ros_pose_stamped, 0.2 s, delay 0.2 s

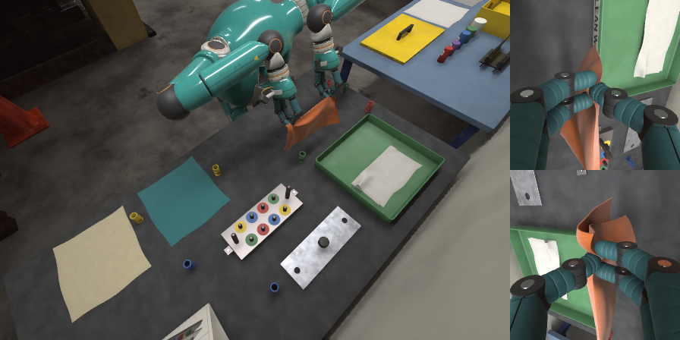R 461 -208 207, 44 1 -90, -90 -1 -44, 0, tips 0 -3 141, 12 8 145, -12 7 145. L 460 -17 204, 44 0 -90, 90 1 44, 0, tips 0 3 142, 12 -7 144, -12 -8 145. Base. Camera 802 -612 777, -42 30 -86, 64 76 -5
right_pose: {position: {x: 0.4612, y: -0.2077, z: 0.2074}, orientation: {x: -0.691, y: 0.686, z: -0.158, w: 0.161}}
right_gripper: {position: 0.0000}
right_thumb: {thumb_x: 0.0000, thumb_y: -0.0031, thumb_z: 0.1407}
right_index: {index_x: 0.0115, index_y: 0.0078, index_z: 0.1445}
right_middle: {middle_x: -0.0115, middle_y: 0.0068, middle_z: 0.1446}
left_pose: {position: {x: 0.4599, y: -0.0172, z: 0.2042}, orientation: {x: 0.687, y: 0.691, z: 0.160, w: 0.159}}
left_gripper: {position: 0.0000}
left_thumb: {thumb_x: 0.0000, thumb_y: 0.0033, thumb_z: 0.1417}
left_index: {index_x: 0.0115, index_y: -0.0065, index_z: 0.1445}
left_middle: {middle_x: -0.0115, middle_y: -0.0078, middle_z: 0.1450}
base: {forward: 0.0000, left: 0.0000, turn_left: 0.000}

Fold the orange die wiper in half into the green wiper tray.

right_pose: {position: {x: 0.5048, y: -0.1678, z: 0.2069}, orientation: {x: -0.684, y: 0.679, z: -0.186, w: 0.190}}
right_thumb: {thumb_x: 0.0000, thumb_y: 0.0148, thumb_z: 0.1296}
right_index: {index_x: 0.0115, index_y: -0.0105, index_z: 0.1354}
right_middle: {middle_x: -0.0115, middle_y: -0.0100, middle_z: 0.1362}
left_pose: {position: {x: 0.5025, y: 0.0233, z: 0.2052}, orientation: {x: 0.677, y: 0.686, z: 0.190, w: 0.185}}
left_gripper: {position: 0.0006}
left_thumb: {thumb_x: 0.0000, thumb_y: -0.0166, thumb_z: 0.1294}
left_index: {index_x: 0.0115, index_y: 0.0102, index_z: 0.1360}
left_middle: {middle_x: -0.0115, middle_y: 0.0111, middle_z: 0.1356}
base: {forward: -0.0001, left: -0.0001, turn_left: 0.000}
